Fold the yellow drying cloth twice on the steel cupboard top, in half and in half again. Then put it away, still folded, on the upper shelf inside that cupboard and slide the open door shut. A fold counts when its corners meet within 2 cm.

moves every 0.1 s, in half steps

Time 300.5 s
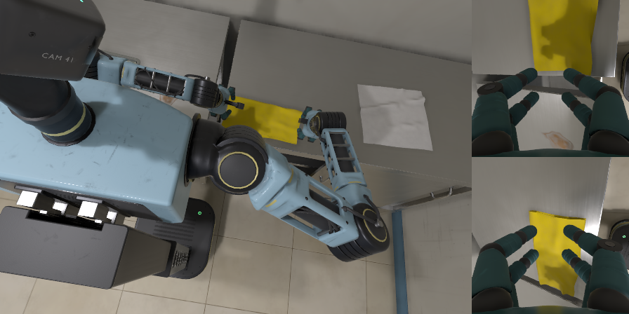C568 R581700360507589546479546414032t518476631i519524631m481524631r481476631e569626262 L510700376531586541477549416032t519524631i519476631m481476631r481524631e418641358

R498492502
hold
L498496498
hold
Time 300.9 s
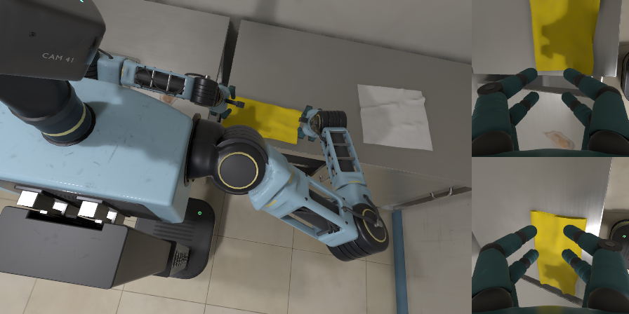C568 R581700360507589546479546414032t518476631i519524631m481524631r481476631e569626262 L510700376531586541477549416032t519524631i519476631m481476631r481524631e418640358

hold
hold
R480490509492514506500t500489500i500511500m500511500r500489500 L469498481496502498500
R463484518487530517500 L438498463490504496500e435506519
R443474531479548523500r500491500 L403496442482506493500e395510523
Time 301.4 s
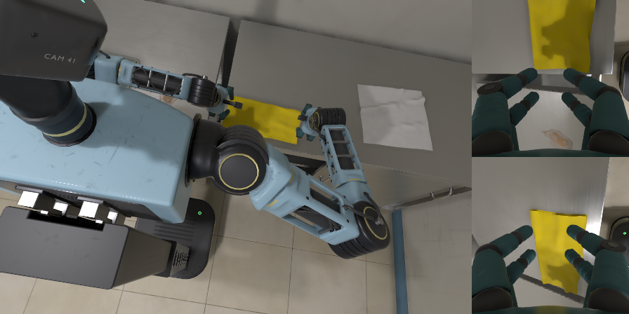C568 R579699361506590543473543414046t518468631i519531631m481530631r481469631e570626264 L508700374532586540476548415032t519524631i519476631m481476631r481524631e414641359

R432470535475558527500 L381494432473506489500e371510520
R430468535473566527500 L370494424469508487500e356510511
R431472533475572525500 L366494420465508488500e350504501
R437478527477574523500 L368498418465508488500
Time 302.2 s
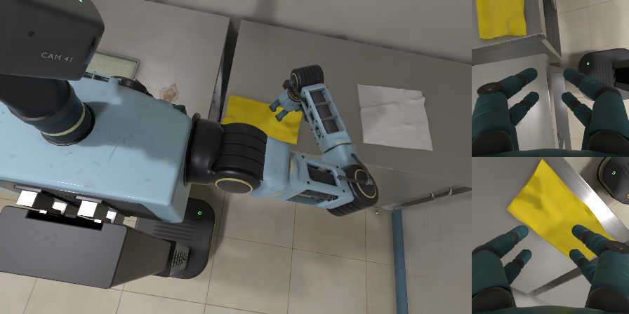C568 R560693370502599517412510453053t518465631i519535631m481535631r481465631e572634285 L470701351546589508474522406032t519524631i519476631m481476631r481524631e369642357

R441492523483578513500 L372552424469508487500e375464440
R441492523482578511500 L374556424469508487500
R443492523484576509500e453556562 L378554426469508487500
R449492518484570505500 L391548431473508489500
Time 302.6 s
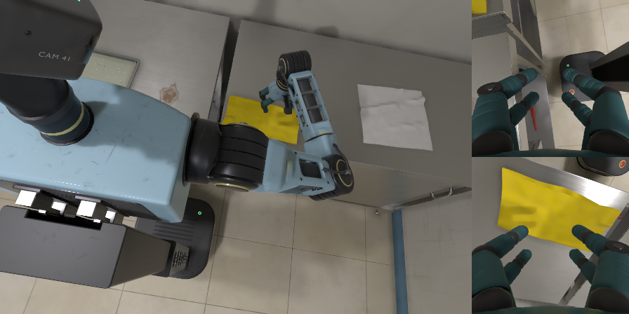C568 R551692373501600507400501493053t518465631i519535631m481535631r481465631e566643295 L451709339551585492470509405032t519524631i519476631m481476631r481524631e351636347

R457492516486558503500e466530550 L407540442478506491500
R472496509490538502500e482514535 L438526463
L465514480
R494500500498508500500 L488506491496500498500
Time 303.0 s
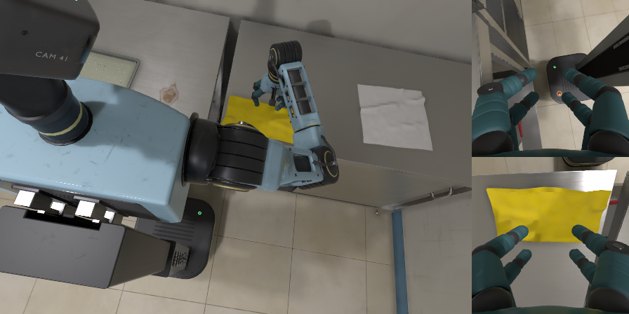C568 R545692375500600500402500518053t518465631i519535631m481535631r481465631e561647301 L439714332555582483468501405032t519524631i519476631m481476631r481524631e343631342

hold
R500498498
hold
hold
hold
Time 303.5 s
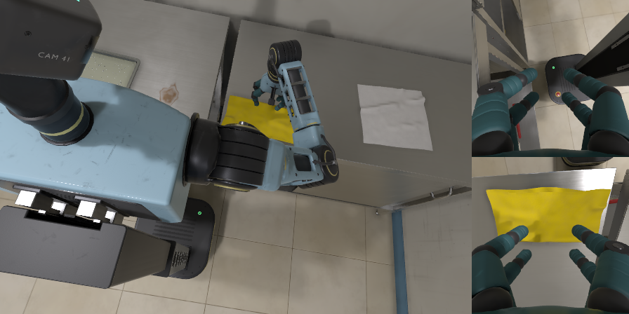C568 R545691376500600500402500519053t518465631i519535631m481535631r481465631e561647301 L439714332555582482468500405032t519524631i519476631m481476631r481524631e342631341

hold
L500500498
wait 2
R498504498 L500506498
R498516498e500516500 L500518498e502516502
R498534498e500534500 L500536498e502534502
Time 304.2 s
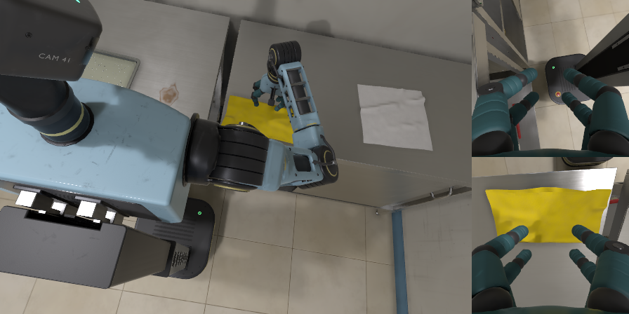C568 R545693376500600500402500519053t518465631i519535631m481535631r481465631e561647301 L439716332555582482468500405032t519524631i519476631m481476631r481524631e343631342

R500554498e500550498 L500554498e502552502
R500564498e498558498 L500564498e504560502
R500564498e498558498 L500564498e504560502
R498558498e500556498 L498558496e502556502
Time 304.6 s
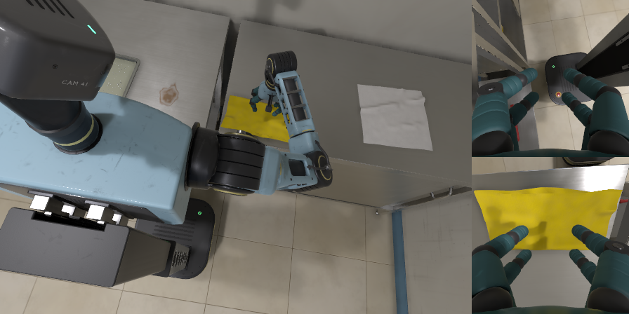C568 R545703376500600500402500519053t518465631i519535631m481535631r481465631e561655301 L439726332555582482468500405032t519524631i519476631m481476631r481524631e343640342

R498556498e500556500 L498556496e500556500
R500548498e502556500 L498550498e498554500
R500534498e502548502 L500536498e496544500
Le498528500
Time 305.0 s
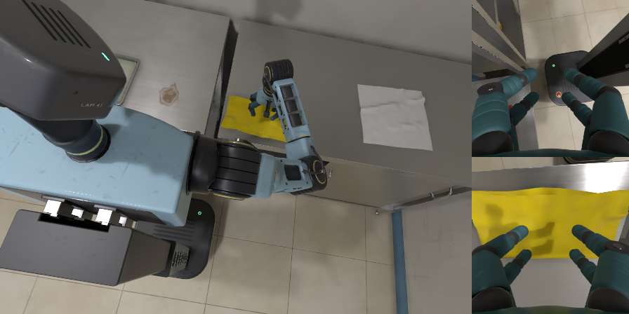C568 R545710376500600500402500519053t518465631i519535631m481535631r481465631e561664301 L439733332555582482468500405032t519524631i519476631m481476631r481524631e343648342

L500506498
hold
hold
R498504498
R500526500
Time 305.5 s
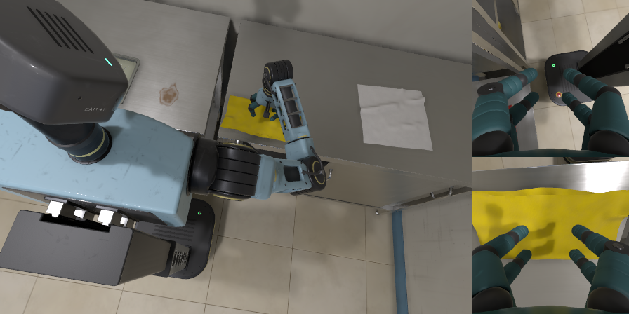C568 R545710376500600500402500519053t518465631i519535631m481535631r481465631e561665301 L439733331555582482468500405032t519524631i519476631m481476631r481524631e343649342

R502550502
R502568504500502500500
R502574504
R502566502
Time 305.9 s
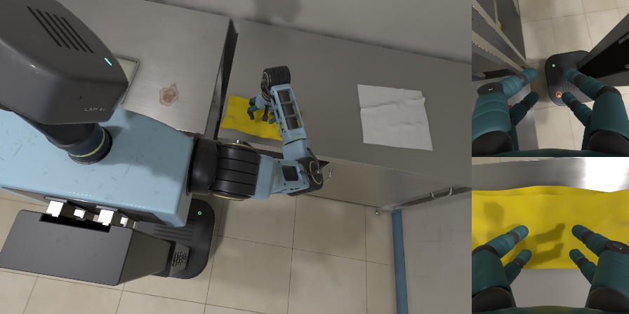C568 R546719376500600500402500520053t518465631i519535631m481535631r481465631e560667301 L439733332555582482468500405032t519524631i519476631m481476631r481524631e343650342

R500554500
R500534498502500500500
hold
hold
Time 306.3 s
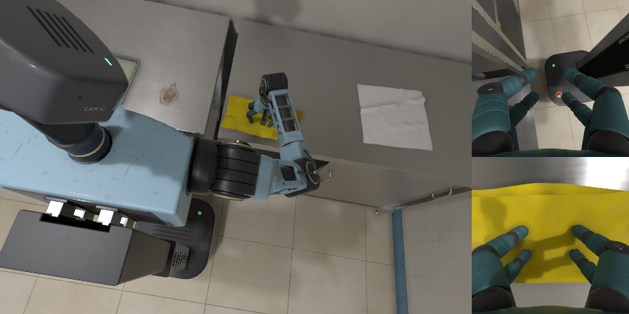C568 R546726377500600500402500520054t518465631i519535631m481535631r481465631e558669301 L439733331555582482468500405032t519524631i519476631m481476631r481524631e343649342

hold
R500506498
hold
Rt500505500i500495500m500495500r500505500
hold
Rt500505500
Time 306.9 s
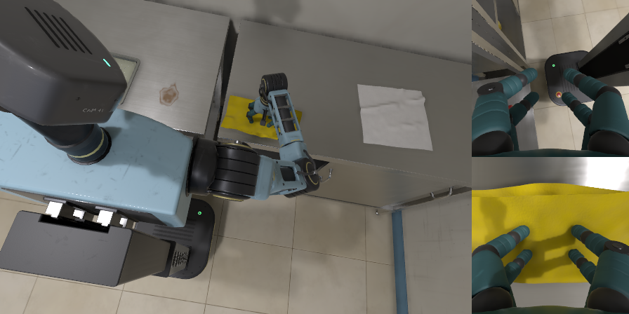C568 R546726377500600500402500520049t518468631i519533631m481532631r481467631e558669301 L439733331555582482468501405032t519524631i519476631m481476631r481524631e343650342

Rt500505500i500495500m500495500r500505500
Rt500505500i500495500r500505500
Rt500505500i500495500m500496500
Rt500505500i500495500m500496500r500505500
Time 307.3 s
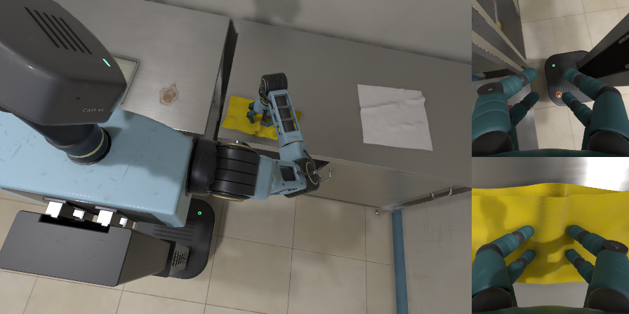C568 R546726377500600500402500520040t518473631i519529631m481529631r481471631e558669301 L439733331555582482468501405032t519524631i519476631m481476631r481524631e343650342

Rt500505500i500495500m500496500
Rt500505500i500495500m500496500r500504500
Rt500504500i500495500m500496500r500504500
Rt500504500i500496500m500496500r500504500
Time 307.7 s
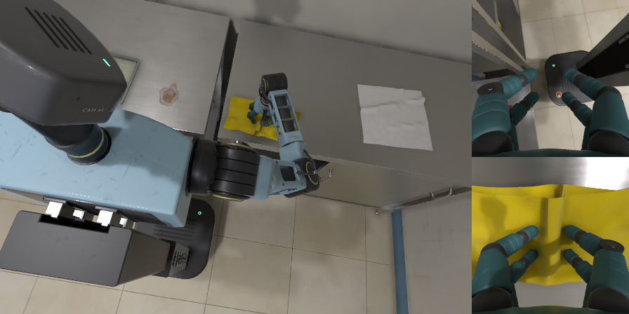C568 R546726377500600500402500520030t518478631i519524631m481525631r481475631e558669301 L439733331555582482468501405032t519524631i519476631m481476631r481524631e343650342

Rt500504500i500496500m500496500r500504500
Rt500504500i500496500m500501500r500504500
Rt500504500i500496500r500504500
Rt500504500i500496500r500504500
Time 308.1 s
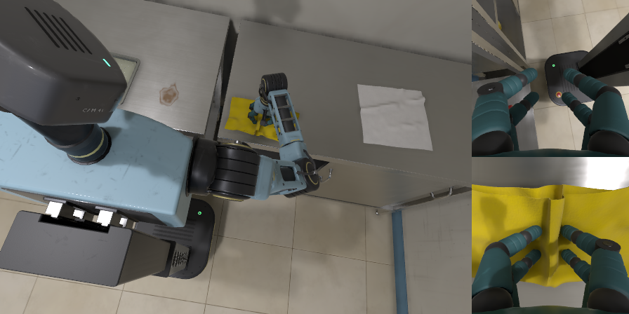C568 R546726377500600500402500520021t518483631i519520631m481523630r481479631e558669301 L439733331555582482468501405032t519524631i519476631m481476631r481524631e343650342

Rt500504501i500496501r500498501
Rt500504501
Rt500504500i500496500
Rt500505500i500495500
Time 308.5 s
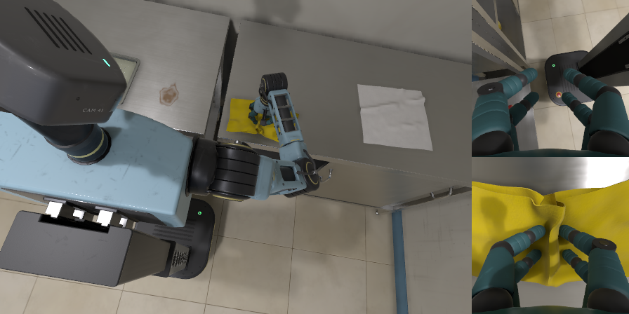C568 R546725377500600500402500520014t518487631i519517631m481524631r481479631e558669301 L439733331555582482468501405032t519524631i519476631m481476631r481524631e343650342

Rt500506500i500495500
Ri500495500
Rt500505500i500495500
Rt500506500i500495500
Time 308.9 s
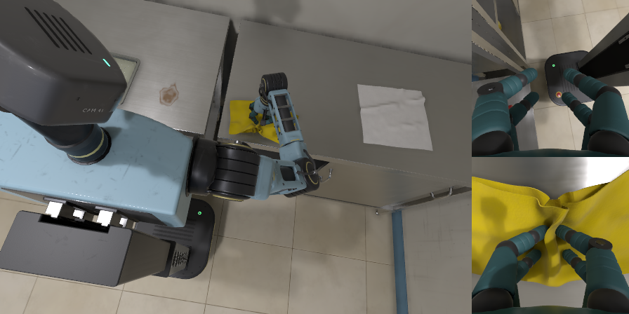C568 R546725377500600500402500520005t518492631i519513631m481524631r481479631e558669301 L439733331555582482468501405032t519524631i519476631m481476631r481524631e343650342

Rt500501500i500494500
Rt500504498i500494498m500496500r500505499
Rt500512494i500482492m500483496r500518494
Rt500519490i500473485m500473490r500528488
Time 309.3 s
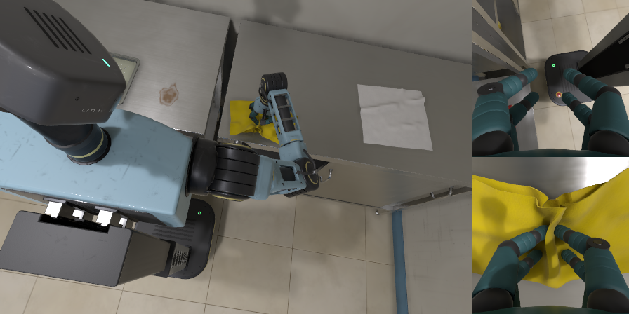C568 R545725377500600500402500520001t518494631i519511631m481520630r481484630e558669301 L439733331555582482468500405032t519524631i519476631m481476631r481524631e343650342

Rt500520488i500470482m500473487r500527486
Rt500521488i500470482m500482490r500518490
Rm500483491
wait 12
R502496496
R502482496
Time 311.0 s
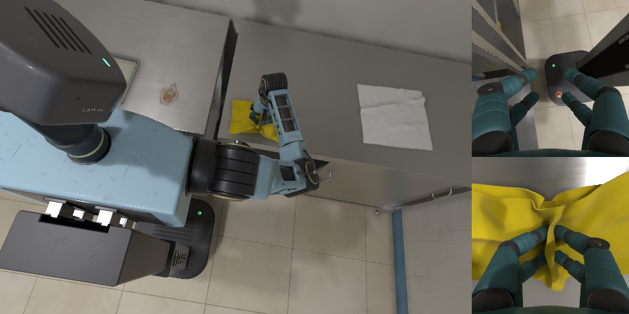C568 R546725377500600500402500520000t518494631i519510631m481510627r481493627e558669301 L439733331555582482468501405032t519524631i519476631m481476631r481524631e343650342

R502460496
R502438496502498500500
R506420492502490500500
R513408485502478500500
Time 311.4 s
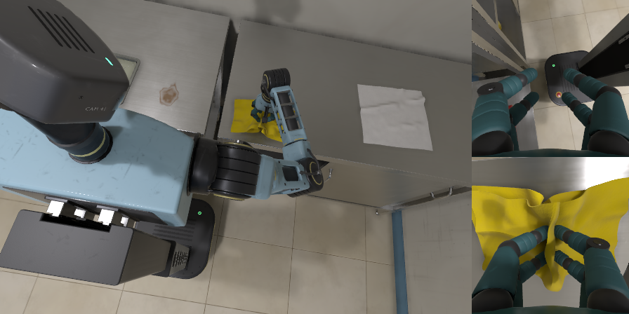C568 R546718376500600501402500519000t518495631i519510631m481510627r481493627e561667300 L439733332555582482468500405032t519524631i519476631m481476631r481524631e343650342

R525406479504462500500
R535408472506448498500
R540412466506438498500e544446462
R544416462508434496500
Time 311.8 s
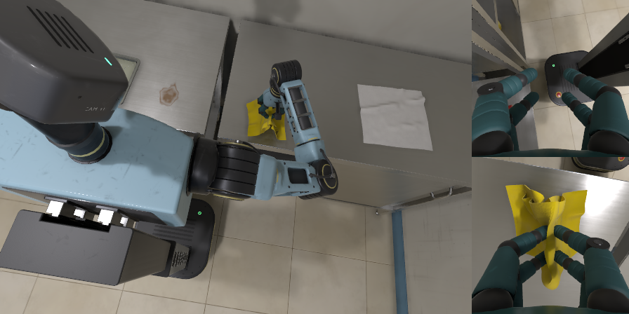C568 R551704373500600504400501496000t518495631i519510631m481510627r481493627e567659296 L439733332555582482468500405032t519524631i519476631m481476631r481524631e343649342

R544420462508432496500
R546426460508430494500
R546438458506430494500
R546452454504430494500e525434443
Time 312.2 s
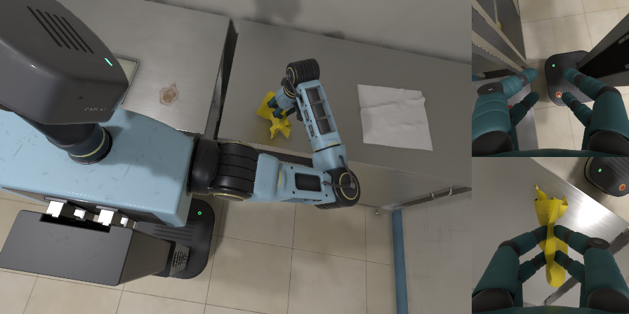C568 R558692367501600509408504460000t518495631i519510631m481510627r481494627e574648288 L439733331555582482468500405032t519524631i519476631m481476631r481524631e343649342

R544466452504430492500e511460441
R544476450504430492500
R546482448504430492500
R548484446504430490500
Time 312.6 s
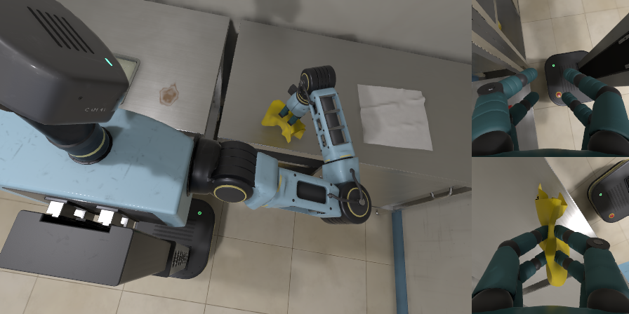C568 R565688360501599512430509429000t518495631i519510631m481510627r481494627e574645278 L439733331555582482468500405032t519524631i519476631m481476631r481524631e343650342

R549486444504430490500
R551488442503432488500
R551492442503436488500
R547496444503442488500
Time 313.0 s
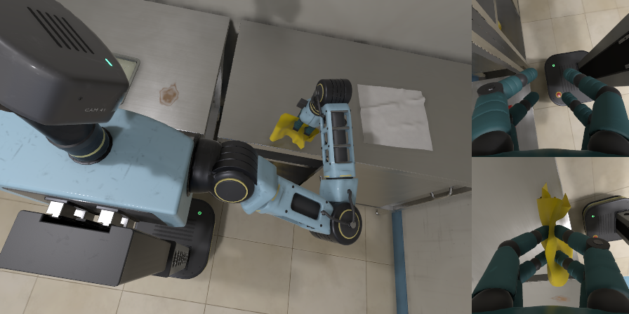C568 R573686352501599515461515409000t518495631i519510631m481510627r481494627e570650269 L439733331555582482468500405032t519524631i519476631m481476631r481524631e343650342

R540498452504452490500
R532500460502462492500
R519500475502476494500
R509500486
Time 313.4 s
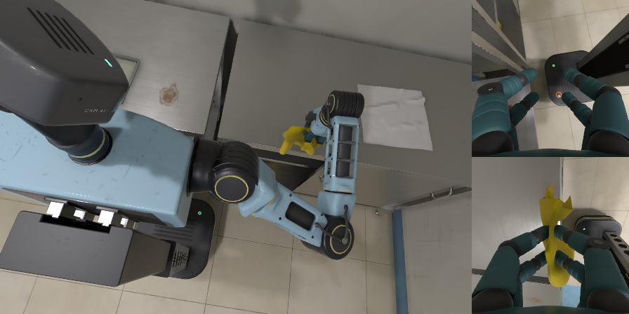C568 R579686345502598518483518403000t518495631i519510631m481510627r481494627e566652263 L439733331555582482468500405032t519524631i519476631m481476631r481524631e343650342

hold
hold
hold
hold
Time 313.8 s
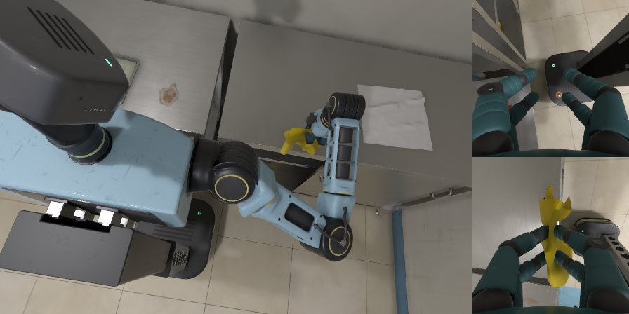C568 R580686345502598518486518403000t518495631i519510631m481510627r481494627e566652263 L439733332555582482468500405032t519524631i519476631m481476631r481524631e343650342

hold
hold
hold
hold
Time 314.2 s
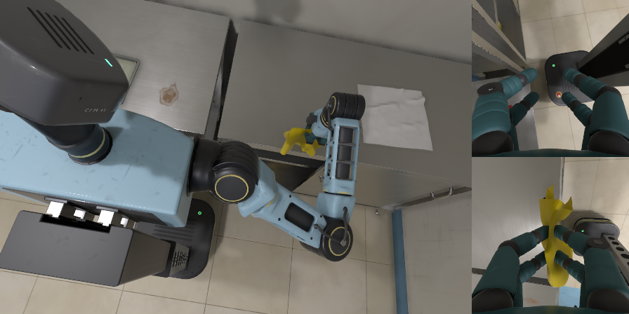C568 R580686345502598518486518403000t518495631i519510631m481510627r481494627e566652263 L439733332555582482468500405032t519524631i519476631m481476631r481524631e343650342

hold
hold
hold
hold
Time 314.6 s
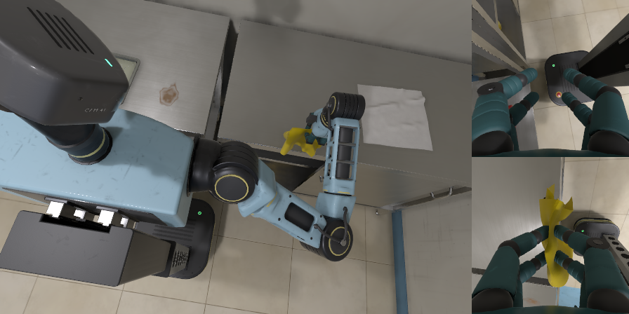C568 R580686345502598518486518403000t518495631i519510631m481510627r481494627e566652263 L439733332555582482468500405032t519524631i519476631m481476631r481524631e343650342

hold
hold
hold
hold
hold
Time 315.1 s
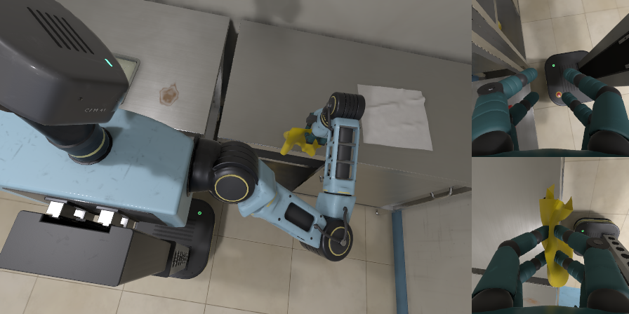C568 R580686345502598518485518403000t518495631i519510631m481510627r481493627e566652263 L439733332555582482468500405032t519524631i519476631m481476631r481524631e343650342

R497502484
R495506468
R492510450
R489518440
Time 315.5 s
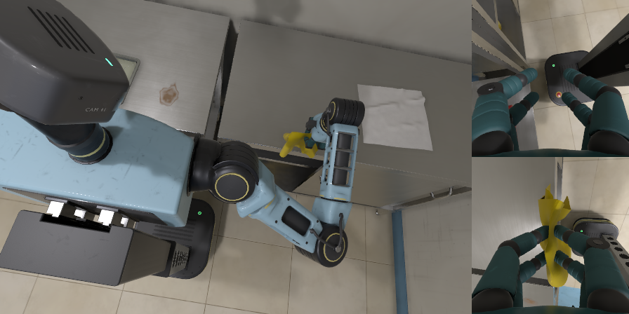C568 R579687340502598518486518403000t518495631i519510631m481510627r481493627e563654260 L439733332555582482468500405032t519524631i519476631m481476631r481524631e343650342

R489530444498498500500
R492546456
R495560472496500500500
R497570484496500500500
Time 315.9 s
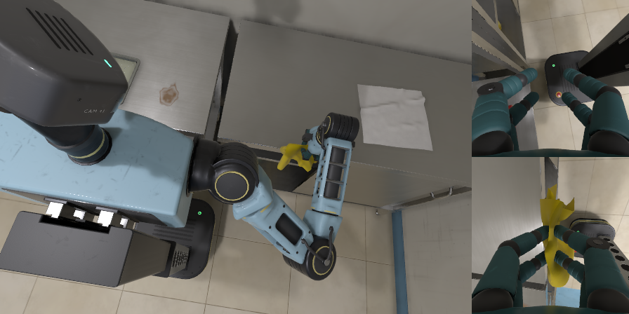C568 R578694334502599517486517402000t518495631i519510631m481510627r481494627e557657253 L439733331555582482468500405032t519524631i519476631m481476631r481524631e343650342

R498572492496500500500
R498574496496500500500
R498574496496500500500
R498574498496500500500
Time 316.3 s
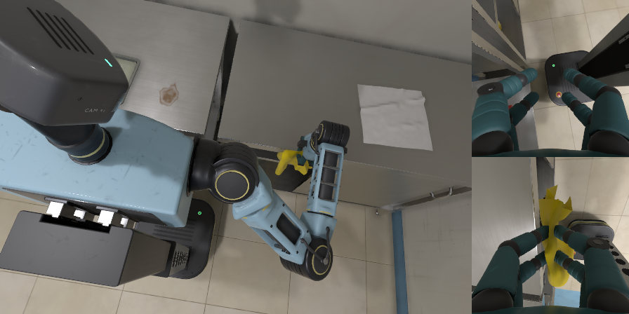C568 R578706333502599514486514402000t518495631i519510631m481510627r481494627e556658252 L439733331555582482468500405032t519524631i519476631m481476631r481524631e343650342

R498572500496500500500
R498570506496500500500
R501562522494500500500
R504552540494500500500
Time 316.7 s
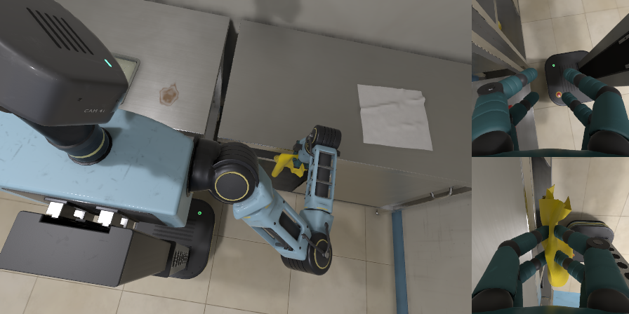C568 R578717335501599511486511402000t518495631i519510631m481510627r481494627e556659254 L439733331555582482468501405032t519524631i519476631m481476631r481524631e343650342

R507540556492500500500
R509530564492500500500
R509518568494500500500
R509510570494500500500
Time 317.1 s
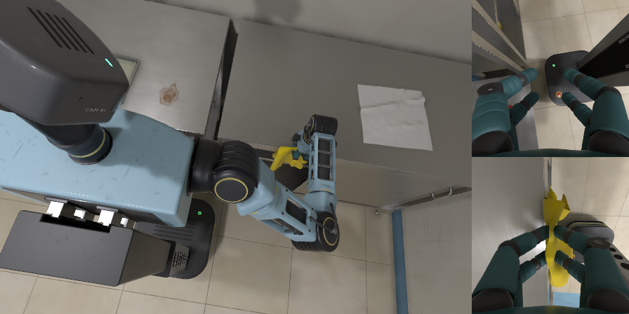C568 R579722345500600507486507401000t518495631i519510631m481510627r481494627e563659265 L439733332555582482468500405032t519524631i519476631m481476631r481524631e343650342

R509504572
R511500572496500500500
R511498574
R511498574498500500500
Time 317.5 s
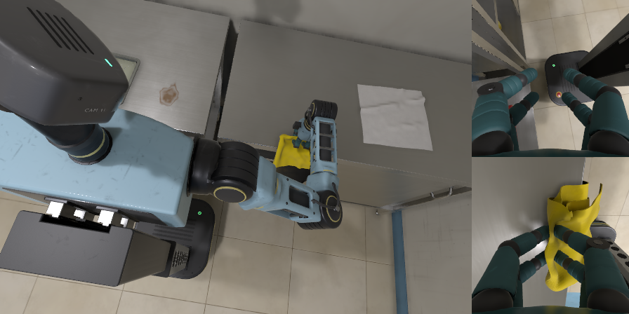C568 R581723357500600504486504401000t518495631i519510631m481510627r481493627e566660278 L439733332555582482468500405032t519524631i519476631m481476631r481524631e343650342

R509500574
R509500574498500500500
R509500572
R509500574
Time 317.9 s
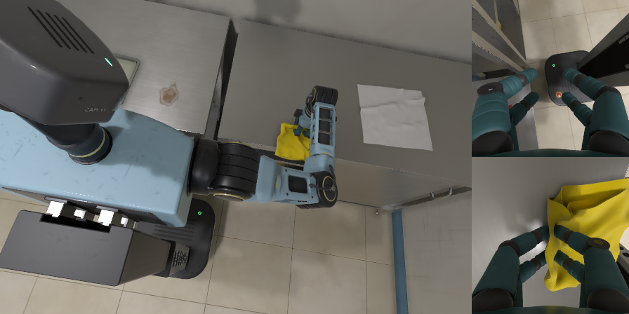C568 R583723368499600502486502401000t518495631i519510631m481510627r481493627e566662291 L439733331555582482468500405032t519524631i519476631m481476631r481524631e343650342

R509500574500500498500
R507500574498500498500
R507500574
R507498572498500500500
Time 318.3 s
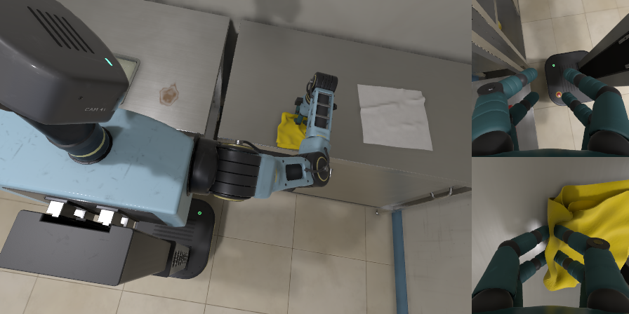C568 R585724380500600501486501401000t518495631i519510631m481510627r481493627e563662305 L439733332555582482468500405032t519524631i519476631m481476631r481524631e343650342

R507498564
R505498554
R502498536
hold
